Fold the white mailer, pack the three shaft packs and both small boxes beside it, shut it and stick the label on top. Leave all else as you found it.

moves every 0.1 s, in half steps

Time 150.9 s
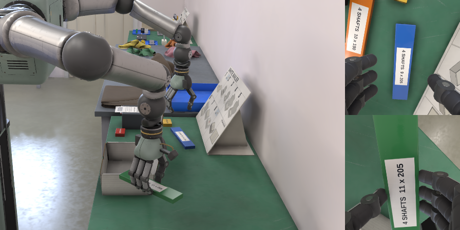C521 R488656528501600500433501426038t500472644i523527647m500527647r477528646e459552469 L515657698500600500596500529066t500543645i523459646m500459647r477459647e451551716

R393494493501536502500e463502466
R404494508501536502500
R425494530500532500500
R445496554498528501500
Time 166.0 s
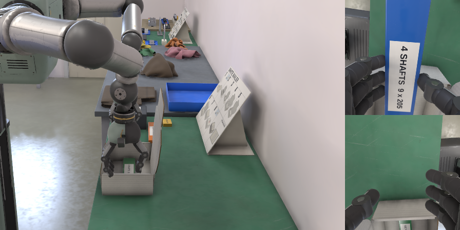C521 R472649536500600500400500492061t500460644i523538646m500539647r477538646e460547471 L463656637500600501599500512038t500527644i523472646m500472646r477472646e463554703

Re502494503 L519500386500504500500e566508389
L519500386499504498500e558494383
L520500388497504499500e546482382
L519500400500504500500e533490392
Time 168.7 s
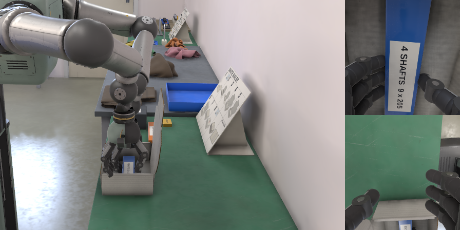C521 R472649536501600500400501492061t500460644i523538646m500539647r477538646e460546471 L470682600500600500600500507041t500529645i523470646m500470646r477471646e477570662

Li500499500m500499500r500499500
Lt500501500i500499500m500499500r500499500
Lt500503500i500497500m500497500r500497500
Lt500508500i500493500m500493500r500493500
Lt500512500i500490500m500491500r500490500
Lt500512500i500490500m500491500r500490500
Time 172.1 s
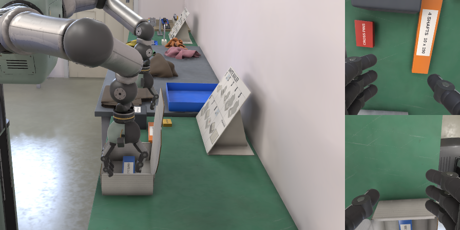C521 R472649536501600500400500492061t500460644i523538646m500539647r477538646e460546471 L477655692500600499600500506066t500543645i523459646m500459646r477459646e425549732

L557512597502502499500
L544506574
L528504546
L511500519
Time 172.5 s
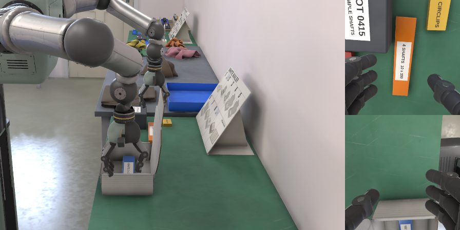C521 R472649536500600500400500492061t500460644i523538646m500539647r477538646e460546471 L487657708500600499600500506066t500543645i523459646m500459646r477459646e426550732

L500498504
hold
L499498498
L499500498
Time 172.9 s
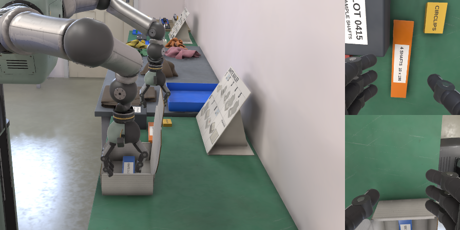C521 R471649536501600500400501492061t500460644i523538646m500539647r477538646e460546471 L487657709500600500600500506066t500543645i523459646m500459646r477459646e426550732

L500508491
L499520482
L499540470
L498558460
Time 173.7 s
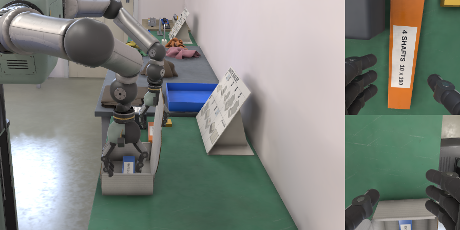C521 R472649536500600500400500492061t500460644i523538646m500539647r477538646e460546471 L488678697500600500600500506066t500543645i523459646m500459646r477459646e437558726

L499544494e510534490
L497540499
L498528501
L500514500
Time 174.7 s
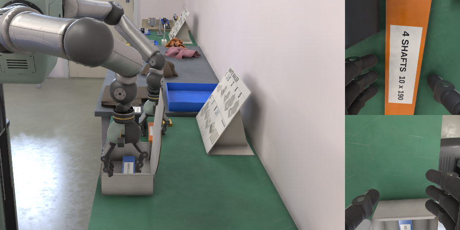C521 R471649536501600500400500492061t500460644i523538646m500539647r477538646e460546471 L488686697499600500600501505064t500542645i523459646m500460646r477460646e439564724

Lt500495500i500505500m500505500r500505500
Lt500495500i500505500m500505500r500505500
Lt500495500i500505500m500505500r500505500
Lt500495500i500505500m500505500r500505500
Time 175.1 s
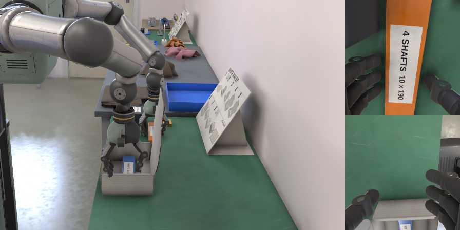C521 R471649536501600500400501492061t500460644i523538646m500539647r477538646e460546471 L488686697500600500600500506055t500537645i523464646m500464646r477465646e439564724

Lt500495500i500505500m500505500r500505500
Lt500495500i500505500m500505500r500505500
Lt500495500i500505500
Lt500495500i500505500m500505500r500504500
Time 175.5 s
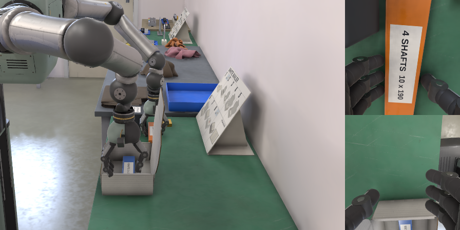C521 R471649536501600500400501492061t500460644i523538646m500539647r477538646e460546471 L488686697500600500600500506046t500533645i523469646m500469646r477469646e439564724

Lt500495500r500504500
Lt500495500i500504500m500504500r500504500
Lt500495500i500499500m500499500r500499500
Lt500496499i500502500m500502500r500502500
L498498501t500486496i500507499m500507499r500507499
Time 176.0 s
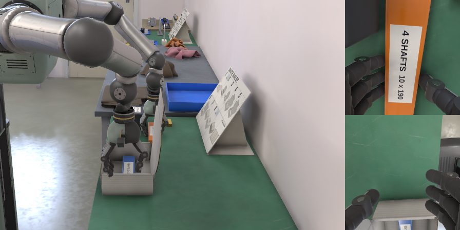C521 R472649536501600500400501492061t500460644i523538646m500539647r477538646e460546471 L488686697500600500600500506041t500530645i523470646m500470646r477471646e439564724

L497484499t500477492i500513497m500514497r500514497
L498464501t500474490i500515496m500515496r500515496
L500438500t500474490i500515496m500515496r500515496
L499416498t500474490
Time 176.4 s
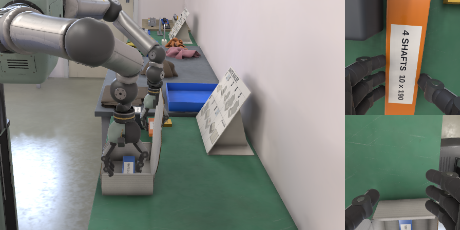C521 R472649536500600500400500492061t500460644i523538646m500539647r477538646e460546471 L488677697500600500600500506038t500528644i523472646m500472646r477472646e436561726

L498408497
L496406497
L490412494
L478422489
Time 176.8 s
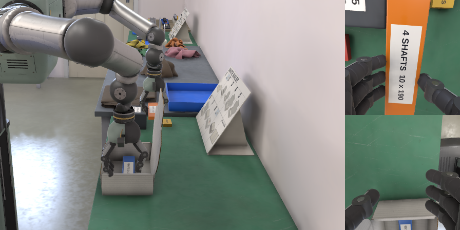C521 R472649536500600500400500492061t500460644i523538646m500539647r477538646e460546471 L486658696501600500600499506038t500528644i523472646m500472646r477472646e430554730

Re501500502 L453440481e471476514
L429456471
L408470462
L398480457
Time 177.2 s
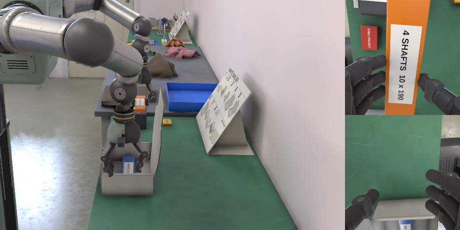C521 R472649536500600500400500492061t500460644i523538646m500539647r477538646e460546471 L470650690501600500600499506038t500528644i523472646m500472646r477472646e420551734

L401488450
L411490444
L435494433
L459498420501498502500e565494482
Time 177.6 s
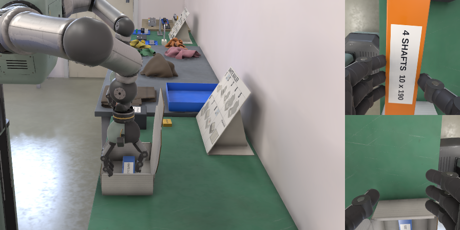C521 R471649536501600500400501492061t500460644i523538646m500539647r477538646e460546471 L453649677501600500600499506038t500528644i523472646m500472646r477472646e416553735

L488502406e608494460
L509504397e630498441
L521506390e638502423
L524506388e631504411
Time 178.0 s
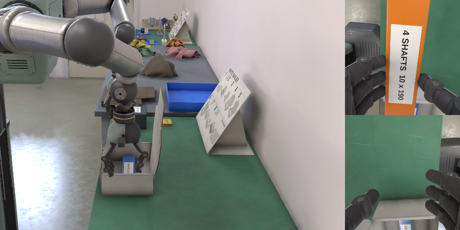C521 R472649536500600500400500492061t500460644i523538646m500539647r477538646e460545471 L456651655500600501600500506038t500528644i523472646m500472646r477472646e442552723

L524508388e618506399
L525508385e610496386
L527506389e595486378
L527506389e576494382
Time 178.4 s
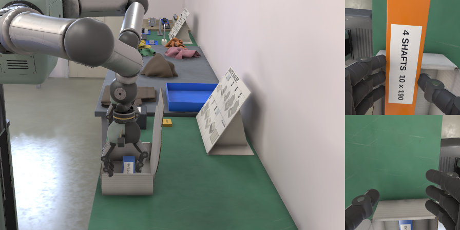C521 R472649536501600500400501492061t500460644i523538646m500539647r477538646e460545471 L462654630500600501600500507038t500528644i523472646m500472646r477472646e466552698

L527508389e561506388
L527508389e547516387
L525506394e535512395
L522506400e526510403
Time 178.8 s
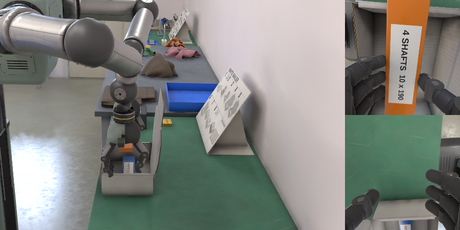C521 R472649536501600500400500492061t500460644i523538646m500539647r477538646e460545471 L468656605500600500600500507038t500528644i523472646m500472646r477472646e476554673

L516504427499500498500
L510500456
L504496482
L499496498
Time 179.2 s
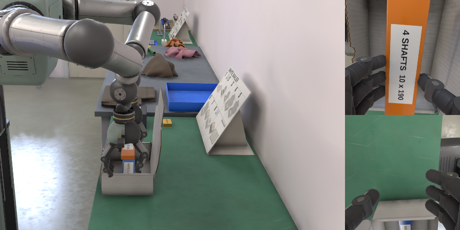C521 R472649536500600500400500492061t500460644i523538646m500539647r477538646e460546471 L470657596500600500600500507038t500528644i523472646m500472646r477472646e479556662

hold
hold
hold
hold
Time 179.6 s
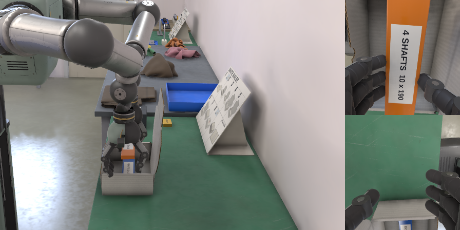C521 R472649536500600500400500492061t500460644i523538646m500539647r477538646e460546471 L470657597500600500600500507038t500528644i523472646m500472646r477472646e479556662

L498506501
L499520503
L497542504
L497558502
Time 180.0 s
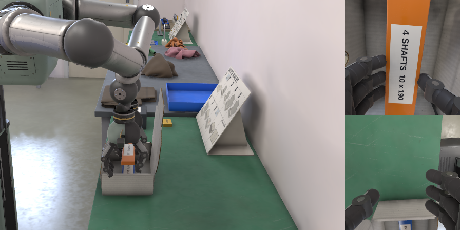C521 R472649536500600500400500492061t500460644i523538646m500539647r477538646e460546471 L470665597500600500600500507038t500528644i523472646m500472646r477472646e478559662

L498562501
L498554501
L497540502
L497526502
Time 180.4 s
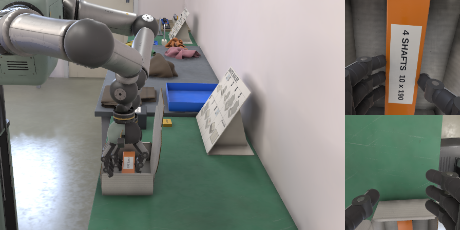C521 R472649536500600500400500492061t500460644i523538646m500539647r477538646e460546471 L470676597500600500600500507038t500528644i523472646m500472646r477472646e477568660

L498514501
L498508501
hold
hold
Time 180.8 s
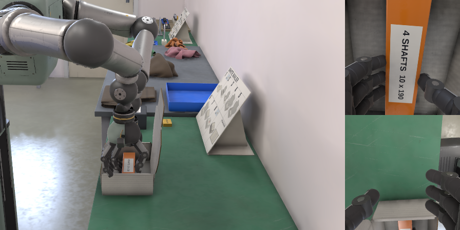C521 R472649536501600500400501492061t500460644i523538646m500539647r477538646e460546471 L470678596500600501600500507038t500528644i523472646m500472646r477472646e477570659

L497500504t500480494i500511497m500511497r500511497
Lt500493498i500504499m500504499r500504499
Lt500501500i500500501m500499500r500499500
L498500501i500499500
Li500499500m500499500r500499500
Lt500501500i500499500m500499500r500499500
Lt500503500i500497500m500497500r500497500
Lt500507500i500493500m500493500r500493500
Lt500512500i500490500m500490500r500490500
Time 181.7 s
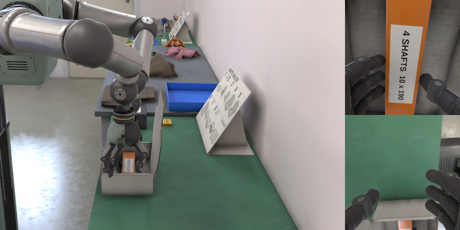C521 R472649536500600500400500492061t500460644i523538646m500539647r477538646e460546471 L470678596500600500600500507046t500532645i523468646m500468646r477468646e477570660

Lt500509500i500492500
Lm500495500
hold
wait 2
L499496503
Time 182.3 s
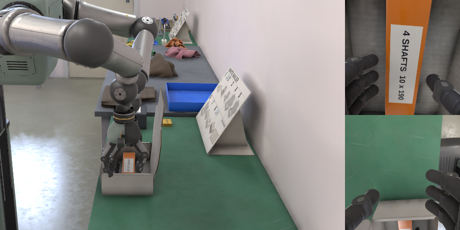C521 R472649536500600500400500492061t500460644i523538646m500539647r477538646e460546471 L470678596500600500600500507063t500541645i523461646m500461646r477460646e477570660

L499486503
L497472502
L497448502e506460506
L497428504
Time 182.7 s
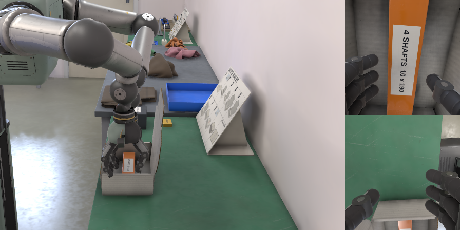C521 R472649536500600500400500492061t500460644i523538646m500539647r477538646e460546471 L470672597500600500600500507063t500541645i523460646m500460646r477460646e478565660

L495426516
L489436538
L486454565
L483474588
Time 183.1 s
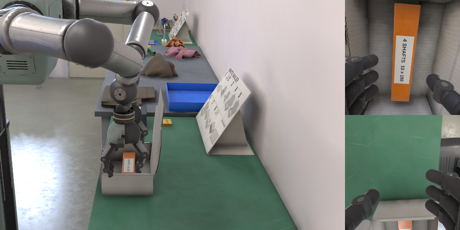C521 R472649536500600500400500492061t500460644i523538646m500539647r477538646e460546471 L468658604501600500600499507063t500541645i523460646m500460646r477460646e477556670

L479488606
L478496616
L477500618e446488613
L476500617500502500500e437486613
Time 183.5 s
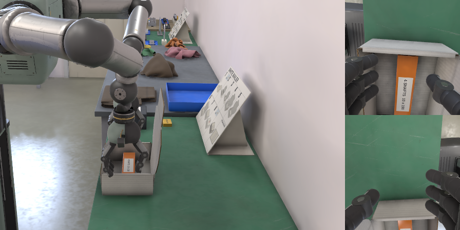C521 R472649536500600500400500492061t500460644i523538646m500539647r477538646e460546471 L465657629500600500600500507063t500541645i523460646m500460646r477460646e468553694

L475498619e421486613
L476498617
L477498618
L477500618
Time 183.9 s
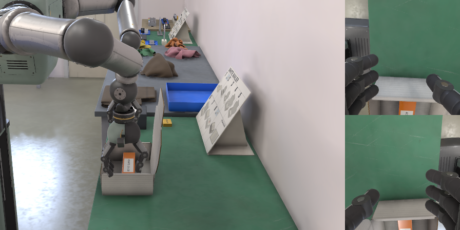C521 R472649536500600500400500492061t500460644i523538646m500539647r477538646e460546471 L460657655500600500600500506063t500541645i523460646m500460646r477460646e448551719

L478500616
L477500618
L478498616500502500500
L478498616
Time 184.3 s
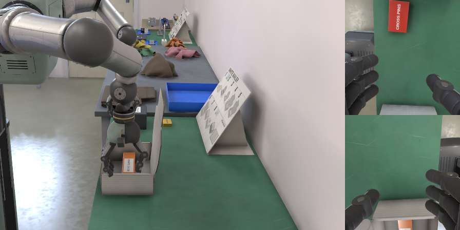C521 R471649536501600500400501492061t500460644i523538646m500539647r477538646e460546471 L456657680501600499600500505063t500541645i523460646m500460646r477460646e418552735

L477500614
L480500603
L485498575
L490498544
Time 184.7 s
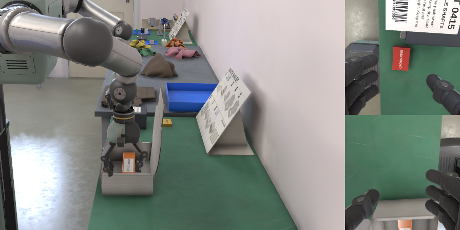C521 R471649536501600500400501492061t500460644i523538646m500539647r477538646e460546471 L452657702500600499600500505063t500541645i523460646m500460646r477460646e396555739

L495498519
hold
L499498498
hold
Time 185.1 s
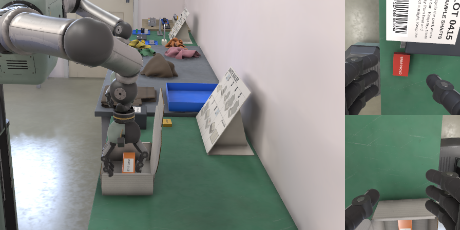C521 R472649536500600500400500492061t500460644i523538646m500539647r477538646e460546471 L451657705500600500600500505063t500541645i523460646m500460646r477460646e394555739

L499500498
L499508494
L498522488
L500542479
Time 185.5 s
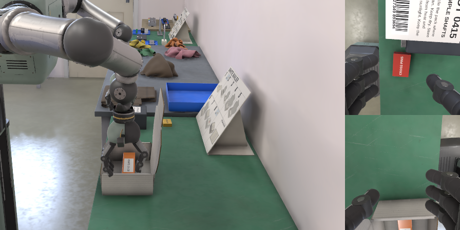C521 R471649536501600500400501492061t500460644i523538646m500539647r477538646e460546471 L451661703500600500600500505063t500541645i523460646m500460646r477460646e396555739

L500558472
L499566470
L499568473
L499560482e541524491
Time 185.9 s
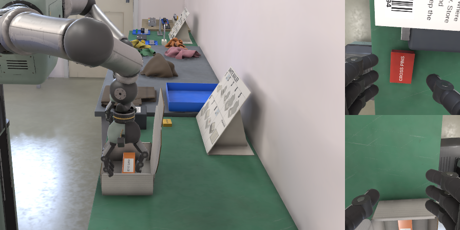C521 R472649536500600500400500492061t500460644i523538646m500539647r477538646e460546471 L452676697500600500600500505063t500541645i523460646m500460646r477460646e407558737

L499550489e524528493
L495542496
L497534499
L499524498
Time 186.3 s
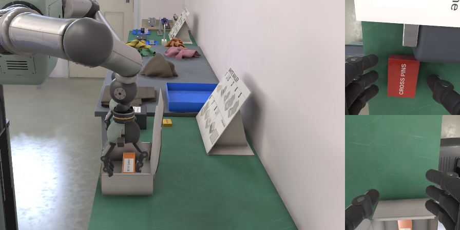C521 R471649536501600500400501492061t500460644i523538646m500539647r477538646e460546471 L452685697500600500600500505063t500541645i523460646m500460646r477460646e411562736

L500514500502500499500
L497506499
hold
hold
Lt500496500i500503500m500503500r500503500
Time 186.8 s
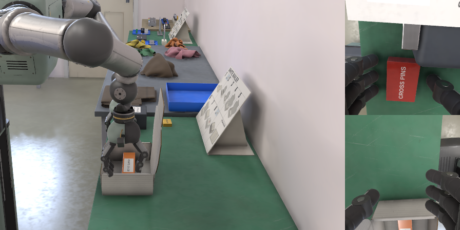C521 R471649536501600500400501492061t500460644i523538646m500539647r477538646e460546471 L452686697500600500600500505063t500541645i523460646m500461646r477460646e413563736

Lt500495500i500505500m500505500r500505500
hold
Lt500495500i500505500m500505500r500505500
Lt500495500i500505500m500505500r500505500
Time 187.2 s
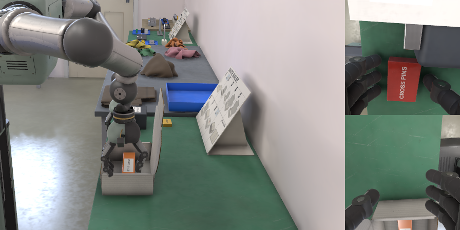C521 R471649536501600500400501492061t500460644i523538646m500539647r477538646e460546471 L451686696500600500600500505054t500536645i523465646m500465646r477465646e413563736

Lt500495500i500505500m500505500r500505500
Lt500495500i500505500m500505500
Lt500495500i500505500m500505500r500505500
Li500505500m500505500
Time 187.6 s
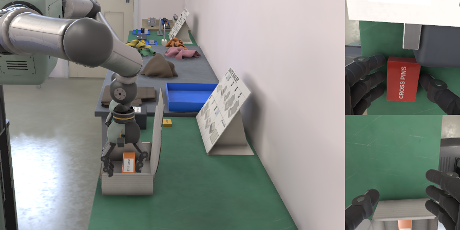C521 R472649536501600500400500492061t500460644i523538646m500539647r477538646e460546471 L452686696500600500600500505044t500531645i523470646m500470646r477469646e413563736

Lt500495500i500505500r500504500
Lt500495500i500505500m500505500r500504500
Li500505500r500504500
Lt500500501i500501500m500504500r500504500
Li500499500m500499500r500504500
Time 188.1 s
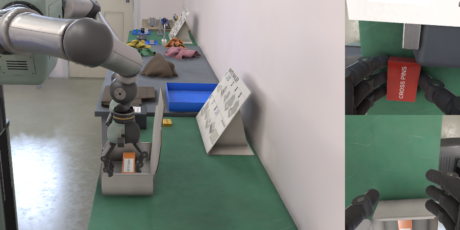C521 R471649536501600500400501492061t500460644i523538646m500539647r477538646e460546471 L452686696500600500600500505037t500529645i523474647m500474647r477473646e413563736

Lt500494499i500502500m500502500r500502500
Lt500484495i500508498m500507498r500506498
Lt500475491i500513497m500513497r500511497
Lt500474489i500514496m500514496r500513496
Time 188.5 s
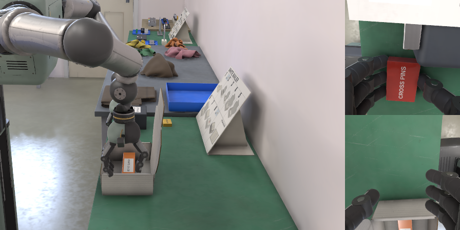C521 R472649536500600500400500492061t500460644i523538646m500539647r477538646e460546471 L452686696500600500600500505034t500526645i523474646m500474646r477474646e413563736

Lt500474489i500515496m500515496r500514496
L500492500t500475490
L500476500
L499454498
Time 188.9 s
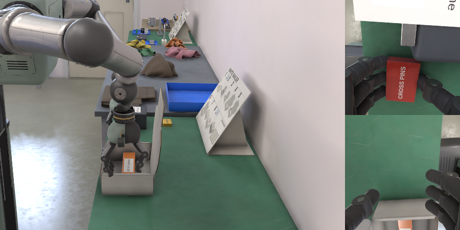C521 R472649536500600500400500492061t500460644i523538646m500539647r477538646e460546471 L452683697500600500600500505034t500526644i523474646m500474646r477474646e411562736

L497434499
L500422496
L500420488
L505430472
